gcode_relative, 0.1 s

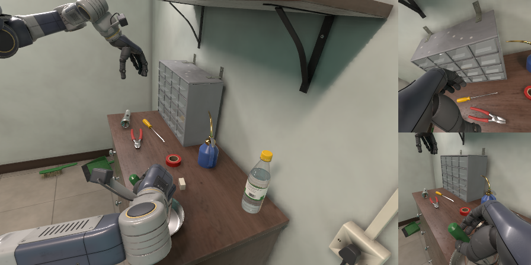R 409 -269 147, -20 66 -73, 77 57 30, 19, tips 15 30 124, 20 65 126, 3 62 125, -13 55 120, -27 59 109. L 481 137 314, 4 -14 -99, -89 -45 3, 78, tips 15 0 124, 21 -92 126, 4 -94 125, -12 -94 122, -28 -96 107. Camera 326 -677 538, 43 76 -49, 89 -43 11

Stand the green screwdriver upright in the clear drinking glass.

T1 G91 G1 X0.3 Y-0.4 Z0.7 A0.0 B0.0 C0.0 S26.7
T1 M100 (thumb) 0.1 -3.7 0.1
T1 M100 (index) 0.2 2.9 0.0
T1 M100 (middle) -0.1 3.1 0.0
T1 M100 (ring) 0.0 5.8 0.4
T1 M100 (little) 0.0 3.3 0.0
T2 G91 G1 X7.2 Y12.1 Z-17.0 A1.7 B0.5 C-1.1 S72.5
T2 M100 (thumb) 0.0 -2.8 0.0
T2 M100 (middle) 0.0 -1.8 0.0
T2 M100 (little) 0.1 2.4 0.5
